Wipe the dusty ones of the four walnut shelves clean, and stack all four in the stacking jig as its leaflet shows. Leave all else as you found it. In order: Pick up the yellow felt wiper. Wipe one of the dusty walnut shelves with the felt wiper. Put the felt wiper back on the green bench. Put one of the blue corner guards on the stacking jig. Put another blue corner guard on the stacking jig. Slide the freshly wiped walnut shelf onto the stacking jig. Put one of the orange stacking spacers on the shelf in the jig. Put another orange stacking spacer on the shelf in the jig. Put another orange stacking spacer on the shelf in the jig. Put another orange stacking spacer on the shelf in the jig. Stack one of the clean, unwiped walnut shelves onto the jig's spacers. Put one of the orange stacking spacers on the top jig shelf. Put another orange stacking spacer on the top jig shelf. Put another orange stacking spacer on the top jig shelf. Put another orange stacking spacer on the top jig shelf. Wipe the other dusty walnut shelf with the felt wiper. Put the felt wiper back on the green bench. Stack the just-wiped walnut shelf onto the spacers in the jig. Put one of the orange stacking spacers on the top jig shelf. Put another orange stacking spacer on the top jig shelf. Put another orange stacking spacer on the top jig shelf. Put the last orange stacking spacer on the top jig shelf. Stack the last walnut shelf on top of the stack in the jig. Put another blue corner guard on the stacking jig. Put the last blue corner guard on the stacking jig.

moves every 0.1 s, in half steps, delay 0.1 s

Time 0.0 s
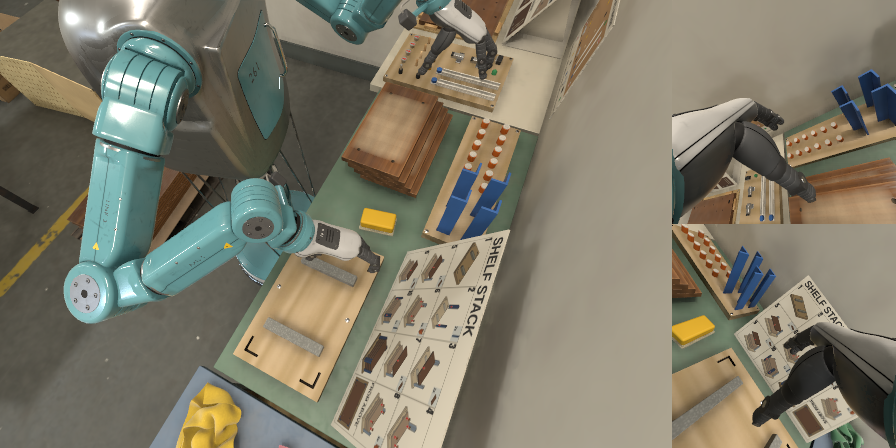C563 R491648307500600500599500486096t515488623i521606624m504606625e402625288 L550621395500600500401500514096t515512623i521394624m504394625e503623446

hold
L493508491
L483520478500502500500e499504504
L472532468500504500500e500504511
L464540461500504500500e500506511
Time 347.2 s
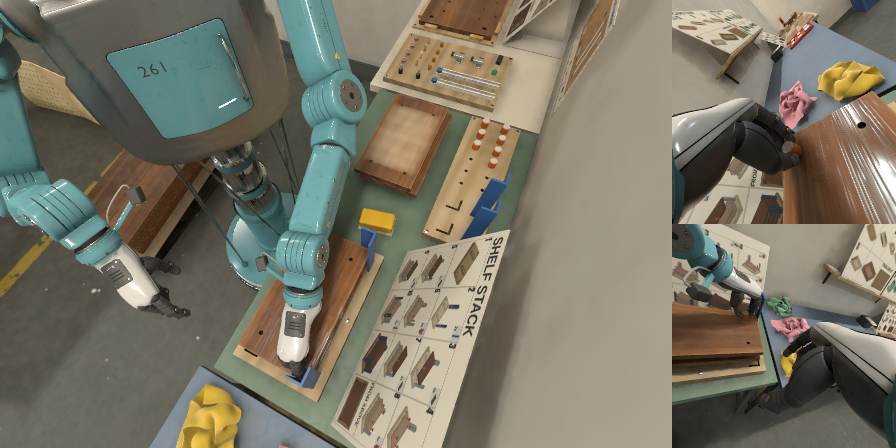C563 R418646293522597511540501408047t516504625i516589625m506544574e338630340 L471670268503598482515517597013t514470625i524442626m506443625e491614369

L500504500
L500504500
L500504500
L500506500
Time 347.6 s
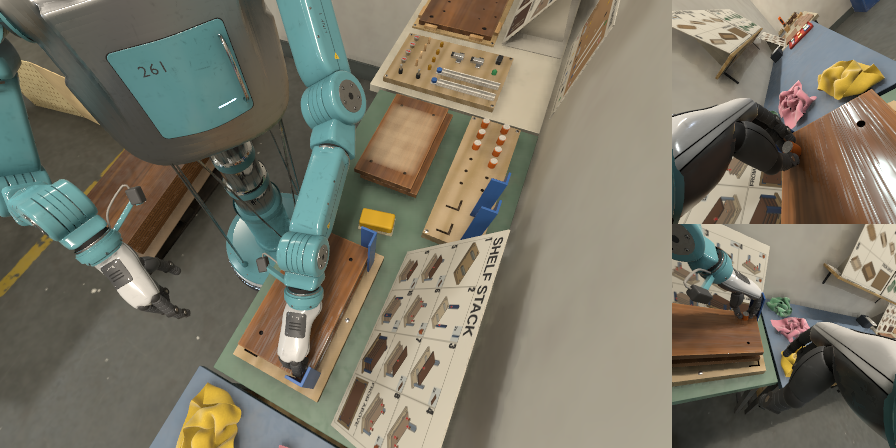C563 R418646293522597511540501408047t516504625i516589625m506544574e338630340 L471671268503598482515517597013t514470625i524442626m506443625e490614369

L500506500
L500506500t502493498
L499508502
Lt503492498i499505498
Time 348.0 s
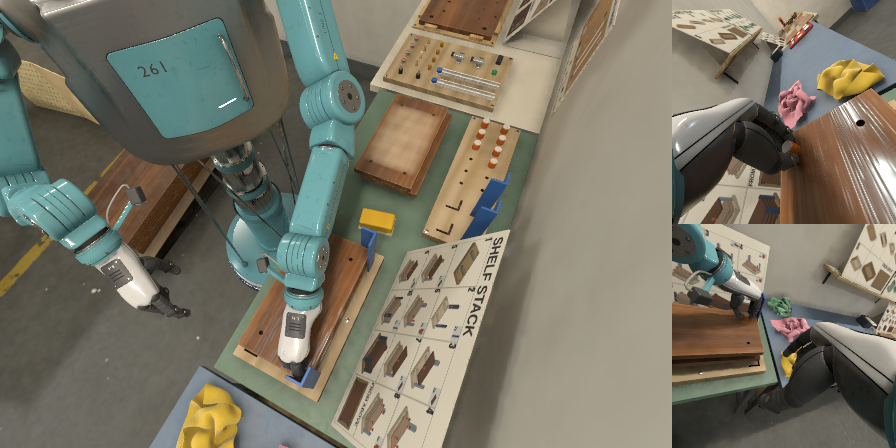C563 R418646293522597511540501408047t516504625i516589625m506544574e338630340 L471672268503598482515517597013t514469624i524442626m506443625e490614369

L500500500t503491498i499506498m500503499
hold
hold
hold
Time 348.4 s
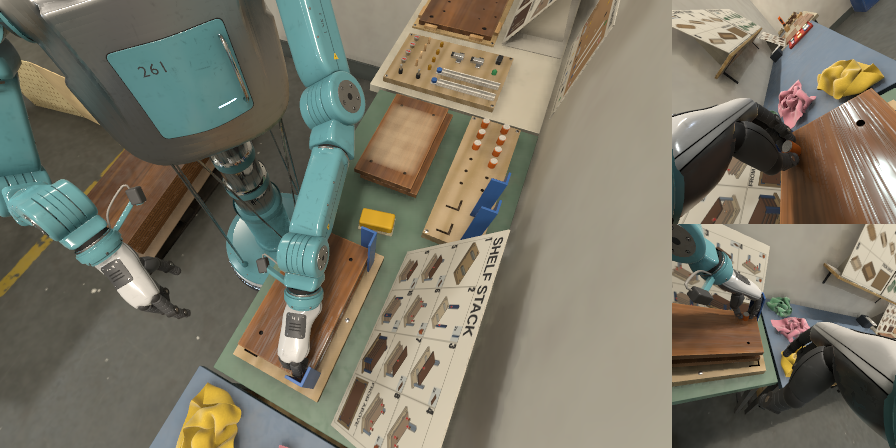C563 R418646293522597511540501408047t516504625i516589625m506544574e338630340 L471672268503598482515517597012t514469624i524442626m506443625e490614369

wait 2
Lt501495499i499503499m500502499
Lt500501500i500501500m500501500
Li500499500m500499500
Lt500501500i500498500m500498500
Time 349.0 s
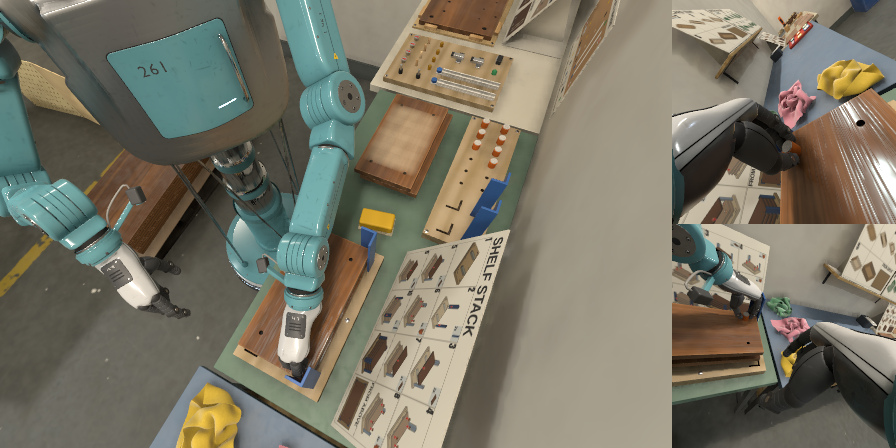C563 R418646293522597511540501408047t516504625i516589625m506544574e338630340 L471672268503598482515517597013t514470624i524441626m506443626e490614369

Lt500502500i500497500m500497500
L501500503t500503500i500497500m500497500
Lt501509500i500491500m500489500
Lt501509500m500491500
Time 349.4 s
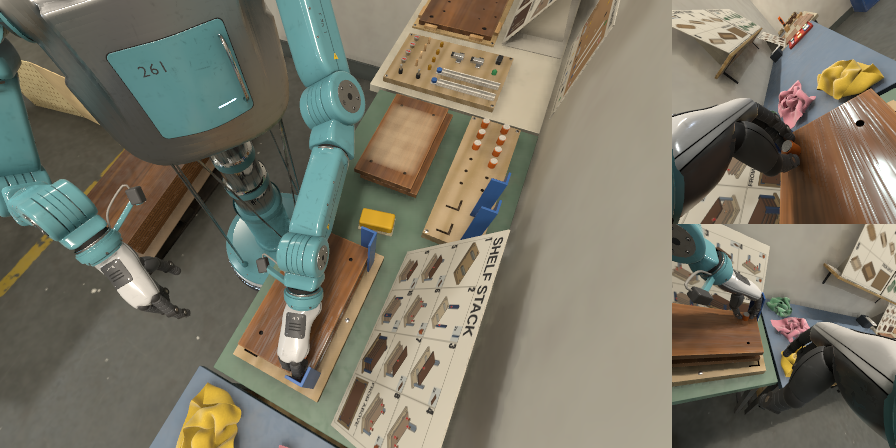C563 R418646293522597511540501408047t516504625i516589625m506544574e338630340 L471672268503598482515517597020t514472624i525437626m506439626e490614369

Lt501508500i499495500
Lt501506500
hold
L499500504
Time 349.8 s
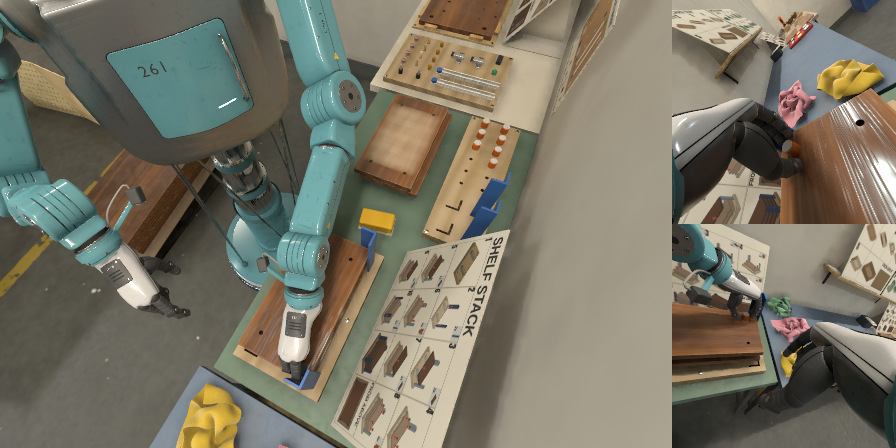C563 R418646293522597511540501408047t516504625i516589625m506544574e338630340 L471671268503598482515517597034t515479624i524431626m506431626e490614369

L500498506
L500494504t501501501
L500486500
L500478500t500496501
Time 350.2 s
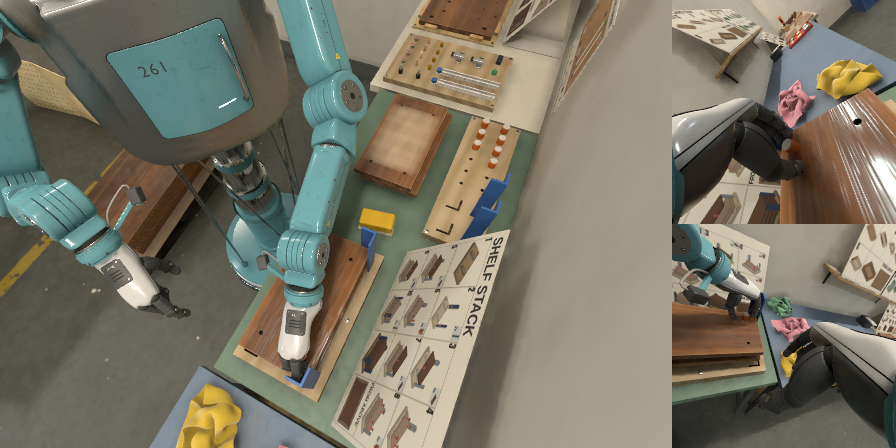C563 R418646293522597511540501408047t516504625i516589625m506544574e338630340 L471671269503598483515517597036t515482624i524431626m506431626e491615370

L502474501t500494500
L503472499
L500478511
L496490533503498499500t499499500
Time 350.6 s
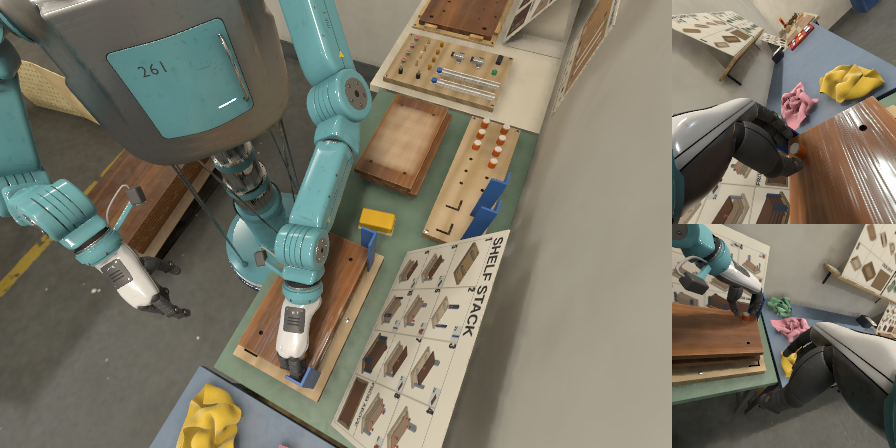C563 R418646293522597511540501408047t516504625i516589625m506544574e338630340 L471665269503598482515517597031t516477625i524431626m506431626e494615371

L491498558503494497500
L482496581503492497500
L488496594503488497500
L504500596505484498500
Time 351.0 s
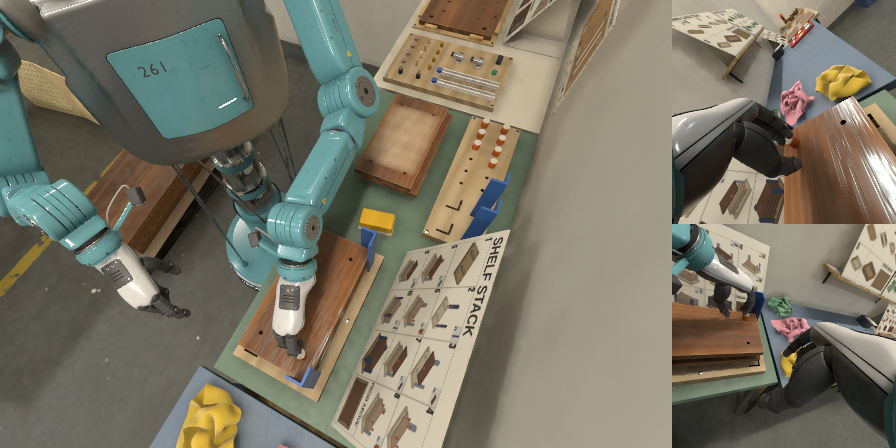C563 R418646293522597511540501408047t516504625i516589625m506544574e338630340 L469664283505599484511515598031t515476625i524431626m506431626e499623383

L519504595507482498500
L528506594507480498500
L530506595509480499500e530516567
L528504596509480499500e528510566
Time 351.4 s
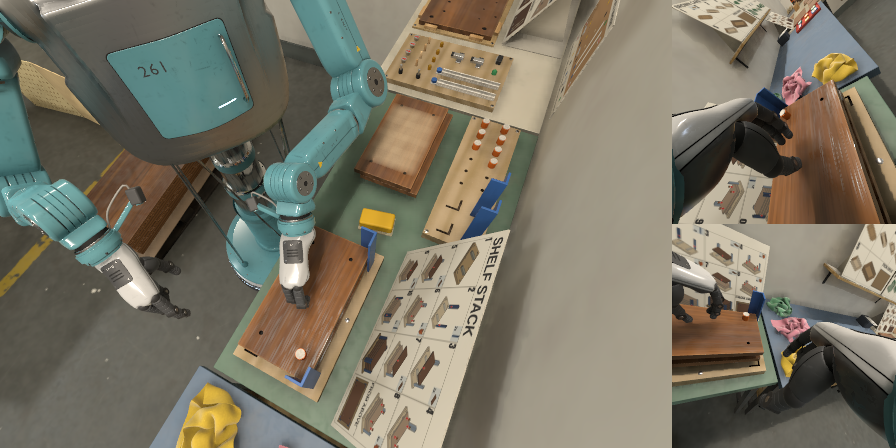C563 R418646293522597511540501408047t516504625i516589625m506544574e338630340 L473664303508599489497511599031t515476625i524431626m506431626e505628398

L528506596509480499500e524510567
L529506592509478499500e519506567
L538506587509476499500
L548506582507474498500
